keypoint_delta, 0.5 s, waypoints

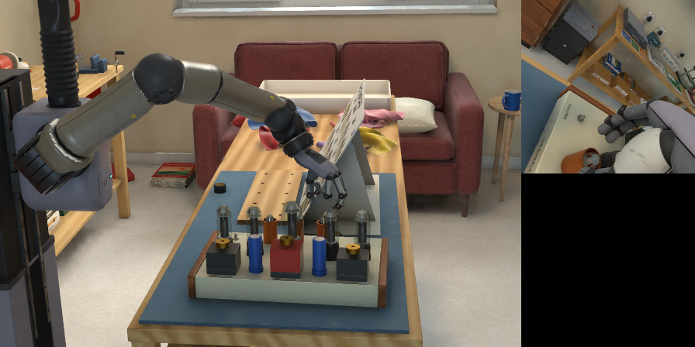R 113 582 1554, -1 100 0, 84 1 -54, 38, tips 12 14 105, 20 64 105, 5 65 106, -8 34 55. Base. Camera 718, -1 31 95, 100 3 0

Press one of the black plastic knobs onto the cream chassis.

R519513582489501479514501521t500499500i500500500m500500500r500500499
